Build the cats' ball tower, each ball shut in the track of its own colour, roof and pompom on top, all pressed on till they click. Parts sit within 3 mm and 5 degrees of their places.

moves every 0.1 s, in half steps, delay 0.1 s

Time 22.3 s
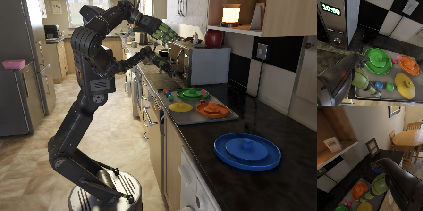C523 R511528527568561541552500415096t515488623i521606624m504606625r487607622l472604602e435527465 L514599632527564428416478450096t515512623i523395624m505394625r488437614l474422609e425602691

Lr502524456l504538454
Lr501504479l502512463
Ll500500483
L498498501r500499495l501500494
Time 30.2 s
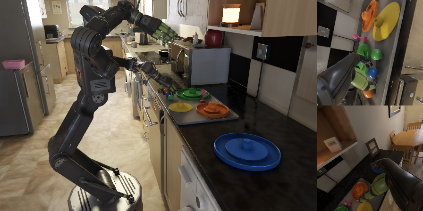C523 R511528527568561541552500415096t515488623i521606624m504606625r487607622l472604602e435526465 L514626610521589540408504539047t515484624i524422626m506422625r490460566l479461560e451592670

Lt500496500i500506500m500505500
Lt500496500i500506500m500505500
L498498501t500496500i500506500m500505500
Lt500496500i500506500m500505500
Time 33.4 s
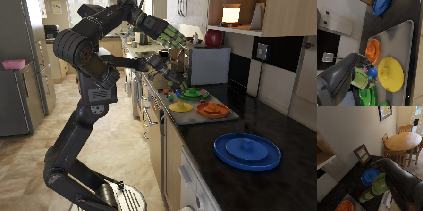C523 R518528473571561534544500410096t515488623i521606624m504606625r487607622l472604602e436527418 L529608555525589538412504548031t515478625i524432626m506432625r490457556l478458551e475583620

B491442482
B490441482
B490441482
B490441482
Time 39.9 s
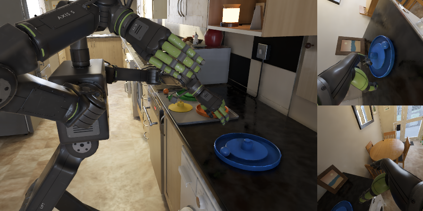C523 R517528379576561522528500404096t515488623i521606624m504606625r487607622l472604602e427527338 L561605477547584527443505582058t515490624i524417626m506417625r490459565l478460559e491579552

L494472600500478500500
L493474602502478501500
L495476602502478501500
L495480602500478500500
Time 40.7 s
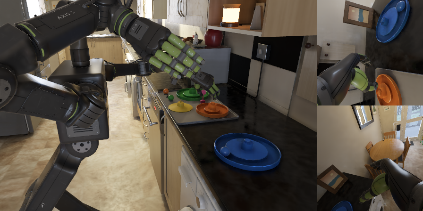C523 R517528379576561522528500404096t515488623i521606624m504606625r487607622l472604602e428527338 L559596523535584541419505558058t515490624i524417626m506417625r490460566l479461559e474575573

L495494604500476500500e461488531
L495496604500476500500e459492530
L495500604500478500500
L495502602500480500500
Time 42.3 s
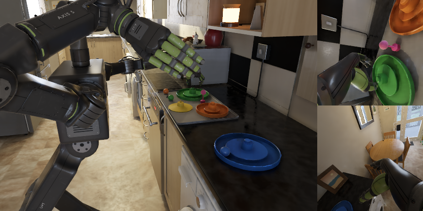C523 R517528379576561522528500404096t515488623i521606624m504606625r487607622l472604602e427527338 L555610612510584553401504511058t515490624i524417626m506417625r490460566l479461559e452576585

L498514524
hold
L499496498
hold
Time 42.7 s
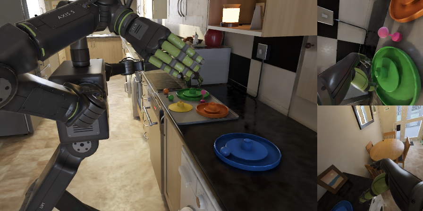C523 R517527379576561522528500404096t515488623i521606624m504606625r487607622l472604602e427527338 L555613617510584553401505512058t515490624i524417626m506417625r490460566l479461559e452577585

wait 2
L501498498
L499498496
hold
L499496498
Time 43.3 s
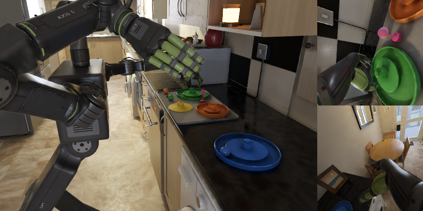C523 R517528379576561522528500404096t515488623i521606624m504606625r487607622l472604602e427527338 L555613616510584553401505512058t515490624i524417626m506417625r490460566l479461559e452577585

hold
L501498498
L499510502
L500528506
L500540508
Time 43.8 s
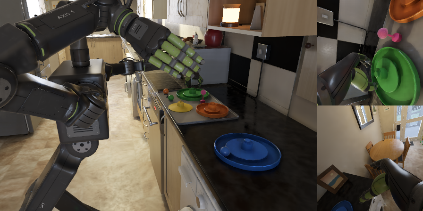C523 R517528379576561522528500404096t515488623i521606624m504606625r487607622l472604602e427527338 L555615617510584553401505512058t515490624i524417626m506417625r490460566l479461559e452578585

L498542506
L497530503
hold
hold
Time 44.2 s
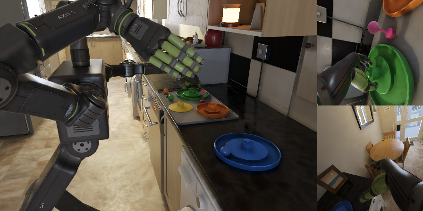C523 R517528379576561522528500404096t515488623i521606624m504606625r487607622l472604602e427527338 L555623618510584553401504512058t515490624i524417626m506417625r490460566l479461559e452581585

hold
hold
Lt500495500i500504500m500505500
hold
Lt500495500i500504500m500505500
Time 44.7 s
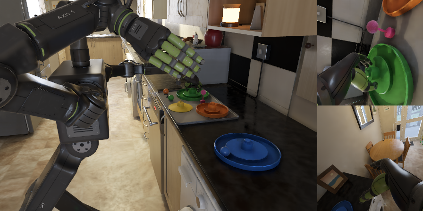C523 R517528379576561522528500404096t515488623i521606624m504606625r487607622l472604602e427527338 L555623618510584553401505512051t515487624i524419626m506421625r490460566l479461559e452581585

Lt500496500i500505500m500505500
Lt500496500i500505500m500505500
Lt500496500i500506500m500505500
Lt500496500i500506500m500505500
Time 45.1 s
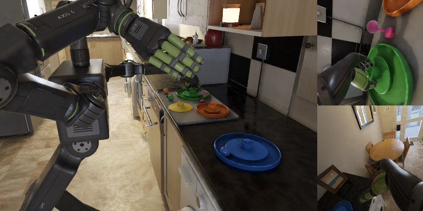C523 R517528379576561522528500404096t515488623i521606624m504606625r487607622l472604602e427527338 L555623618510584553401505512042t515482624i524425626m506426625r490460566l479461559e452581585

Lt500501500i500506500m500501500
Lt501495499i500503499m500502499
L499490498t502483497i499507498m500507498r500500498l500500498
L499482498t503471493i499512497m500512496r500500497
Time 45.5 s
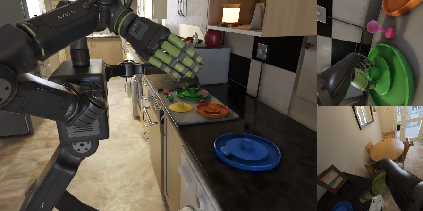C523 R517528379576561522528500404096t515488623i521606624m504606625r487607622l472604602e427527338 L555623618510584553401504512040t515483624i524428626m506428625r490460566l479461559e452581585

L500468500t502470491i498515496m499514495l501500497
L500458500t502470491i498517496m499515495r500500497
L499452498r500500497l501499498
L499456498m500513496r500500497l500500498e501480502
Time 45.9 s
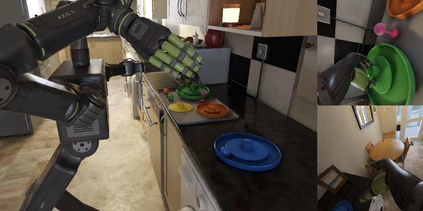C523 R517528379576561522528500404096t515488623i521606624m504606625r487607622l472604602e427527338 L555615618510584553401505512035t515479624i524427626m505430625r490460562l479460556e452578585

L499470498r500500497l500500498
hold
Lr500499497l500499498
hold
L501492498
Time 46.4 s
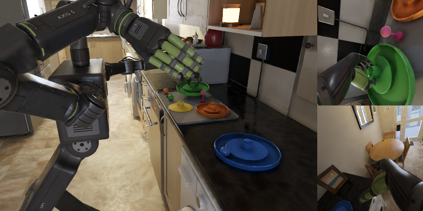C523 R517528379576561522528500404096t515488623i521606624m504606625r487607622l472604602e427527338 L555612618510584553401505512035t515479624i524427626m506430625r491460558l479460553e452576585

L501462490500502500500r499499498l500499498
L502428478500504500500
L505408460500508500500
L509406444498512499500r500498499
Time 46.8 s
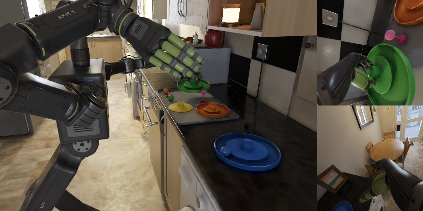C523 R517527379576561522528500404096t515488623i521606624m504606625r487607622l472604602e427527338 L555602615511584553401505514035t515479624i524427626m506430625r490459556l478458551e454573585

L510414430498514501500
L511426420499516502500
L516438409499518502500e521476491
L515450405498518501500e526478488
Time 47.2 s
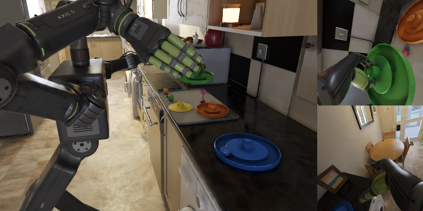C523 R517528379576561522528500404096t515488623i521606624m504606625r487607622l472604602e427527338 L559585599517585550403504525035t515479624i524427626m506430625r490457556l478458551e458567584

L517458399498520501500e529484485
L517466397498520501500e529486483
L517476397499520502500
L516482395499522502500
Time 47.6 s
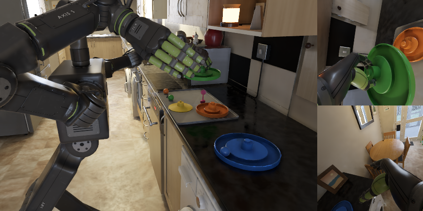C523 R517528379576561522528500404096t515488623i521606624m504606625r487607622l472604602e428527338 L563577577523586546408504539035t515479624i524427626m506430625r490457556l478458551e465564580

L516486395498522501500
L517490393498524501500
L517494393498524501500
L517498393498524501500
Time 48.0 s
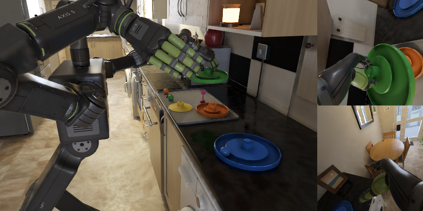C523 R517528379576561522528500404096t515488623i521606624m504606625r487607622l472604602e428527338 L568575553529586541416503555035t515479624i524427626m506430625r490457556l478458551e473564574

L516504395498522501500e536496468
L518506393498522499500
L518508395498522499500
L515512396498524501500
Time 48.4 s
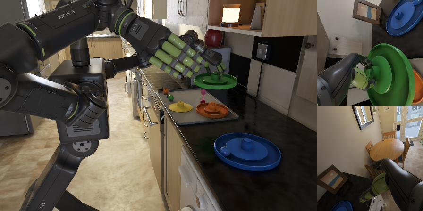C523 R517528379576561522528500404096t515488623i521606624m504606625r487607622l472604602e428527338 L572576529535587534427503568035t515479624i524427626m506430625r490457556l478458551e482563566

L515514396498524501500
L515516396498522501500
L515520396498520501500
Re500502500 L517522399498520499500e534504443
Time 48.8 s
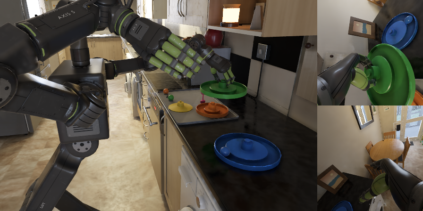C523 R517528379576561522528500404096t515488623i521606624m504606625r487607622l472604602e428527338 L576580508539588527438503579035t515479624i524427626m506430625r490457556l478458551e489565557

L516524401498520499500e533504440
L514526400498518499500e532508436
L514530402498516499500t501471491i498518495
L516534403498516499500
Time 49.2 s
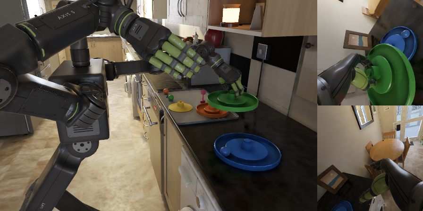C523 R517528379576561522528500404096t515488623i521606624m504606625r487607622l472604602e427527338 L581587483542589520451503587035t515479624i524427626m506430625r490457556l478458551e498567540

L516538403498514499500
L515542407498510499500
L514550410500506500500e513512421
L511552422e508500432
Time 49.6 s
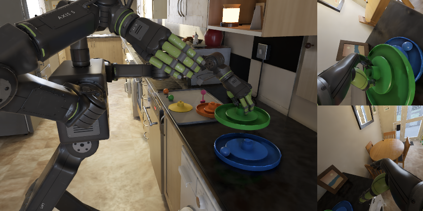C523 R517528379576561522528500404096t515488623i521606624m504606625r487607622l472604602e427527338 L585595463543589515459504591035t513479624i525428625m506430625r490457556l478458551e502570526

L507548442e503498449
L505538466e500496469
L501522488t504471492e500500485
Le502500494
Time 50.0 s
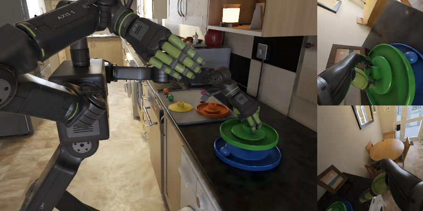C523 R517528379576561522528500404096t515488623i521606624m504606625r487607622l472604602e427526338 L588607449543589515460503592035t513479624i525428625m506430625r490457556l478458551e503570514

hold
hold
hold
hold
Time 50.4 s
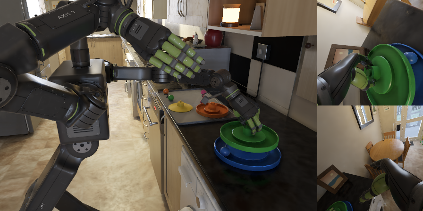C523 R517528379576561522528500404096t515488623i521606624m504606625r487607622l472604602e427527338 L588607449543589515460504592035t514479624i525428625m506430625r490457556l478458551e503570514

hold
L495496505t505470491i497518495
hold
hold
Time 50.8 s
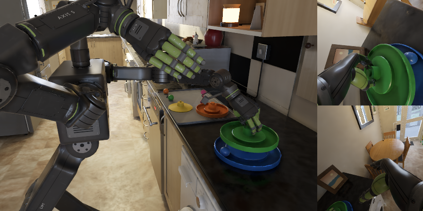C523 R517528379576561522528500404096t515488623i521606624m504606625r487607622l472604602e427527338 L587607450543589515460504592035t514479624i524428625m506430625r490457556l478458551e503570515

hold
hold
L498500499
L500502500e499492496
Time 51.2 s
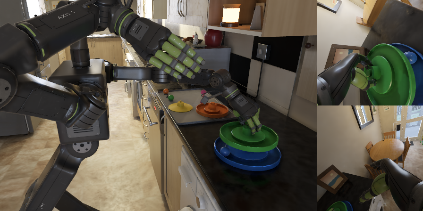C523 R517528379576561522528500404096t515488623i521606624m504606625r487607622l472604602e427527338 L587607450543589515460504592035t515480624i524428625m506430625r490457556l478458551e503570515

L499506502e498492499
L497508503e500496500
L498510501e499502498
L498506501
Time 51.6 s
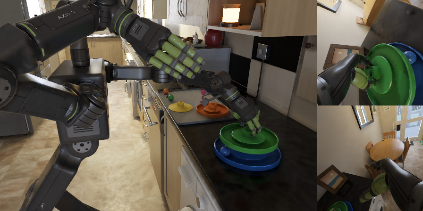C523 R517528379576561522528500404096t515488623i521606624m504606625r487607622l472604602e427526338 L588610449543589515460504592035t515480624i524428625m506430625r490457556l478458551e503569515

L498506501
L496506501
hold
Lt502470491m501511496
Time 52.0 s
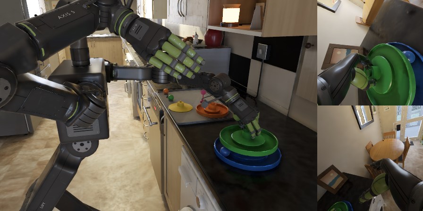C523 R517528379576561522528500404096t515488623i521606624m504606625r487607622l472604602e427526338 L588612449543589515460504592035t515480624i524428625m506430625r490457556l478458551e503570515

hold
hold
L498502501
L498506501
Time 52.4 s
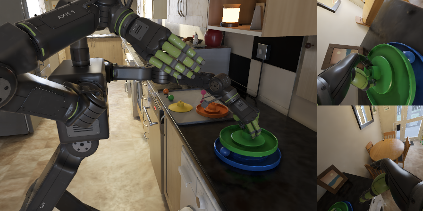C523 R517528379576561522528500404096t515488623i521606624m504606625r487607622l472604602e427526338 L588612449543589515460504592035t514480624i524428625m507430625r490457556l478458551e503570515

L496508501
L496508501
L498510501
L498510501
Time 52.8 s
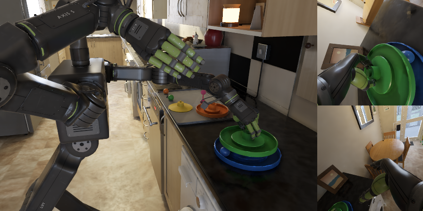C523 R517528379576561522528500404096t515488623i521606624m504606625r487607622l472604602e428526338 L588612449543589515460504591035t514480624i524428625m507430625r490457556l478458551e503571515

L496510501t505470491
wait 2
L498504501
L498500501
L498496501
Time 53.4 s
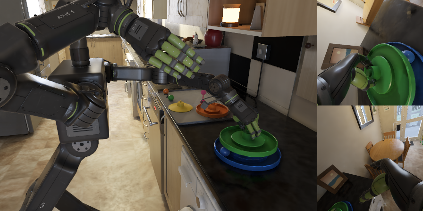C523 R517528379576561522528500404096t515488623i521606624m504606625r487607622l472604602e428526338 L588612449543589515460504592035t514480624i524428625m507430625r490457556l478458551e503571515

L496492501
L496492501
hold
hold
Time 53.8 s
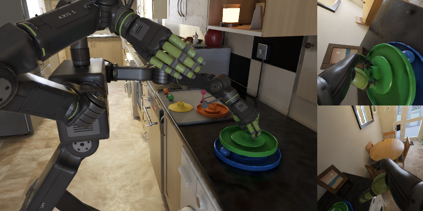C523 R517528379576561522528500404096t515488623i521606624m504606625r487607622l472604602e427526338 L588612449543589515460504592035t515480624i524428625m507430625r490457556l478458551e503570515

L496496501t502484497i498509499m500506499
L496498499t499500500i500501500m500501500
L496496501t500502500i500498500m500498500
L498494501t500504500i500496500m500496500
L498490501t501509500i500490500m500489500r500501502l500501501
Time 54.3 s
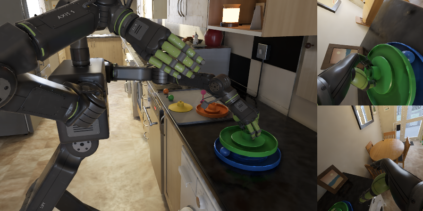C523 R517528379576561522528500404096t515488623i521606624m504606625r487607622l472604602e427526338 L588612449543589515460504592039t514482625i524427626m507429625r490457556l478458551e503570515

L497484503t501510500i500490500m500488500r500503503l501503503
L492468512t500506500i500494500m500492500r500502506l500502505
L487450525500498500500t500501500r500501504
L475440547500492500500t500498500m499500500r500500503l500500502
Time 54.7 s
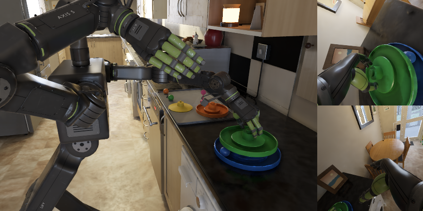C523 R517528379576561522528500404096t515488623i521606624m504606625r487607622l472604602e427526338 L587607451543589515460504592059t515491625i524417626m507417625r490460560l478461555e503567518

L464438571500486500500r500500502l501500502e486458581
L458450586500482500500r500500502
L454464593499478502500r500500502
L451476597499478502500r500500502l500500502
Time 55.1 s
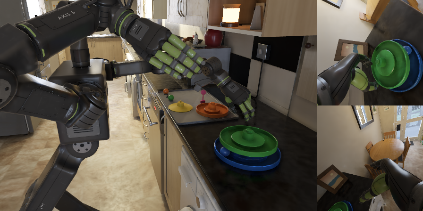C523 R517528379576561522528500404096t515488623i521606624m504606625r487607622l472604602e427527338 L579595466542589520450504587057t515489625i524417626m506417625r490460563l479461557e499560537

L451486599499476502500r500500502
L453492597500474500500r500500502l500500502e457490582
L451496599500474500500e454492577
L450502600501474502500e452498572
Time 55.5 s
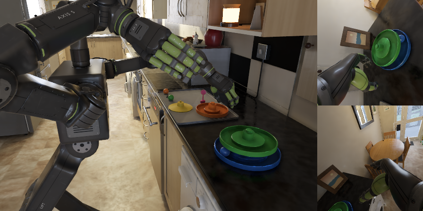C523 R517528379576561522528500404096t515488623i521606624m504606625r487607622l472604602e428527338 L569593487538589526435505576057t515489625i524417626m506417625r490460565l479461559e489558556

L450506600501472502500e449502567
L453508599499472502500e446500562
L453510599499472502500
L451512599500472500500
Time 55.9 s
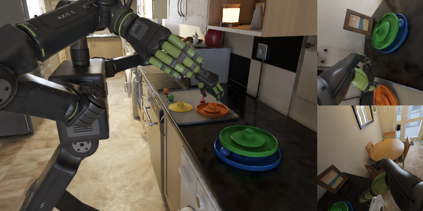C523 R517528379576561522528500404096t515488623i521606624m504606625r487607622l472604602e428527338 L558594509531589533421505561057t515489625i524417626m506417625r490460566l479461559e477559570

L451514597502472501500
L453516597501472502500
L454516595499472502500
L453518597500472500500e429508541
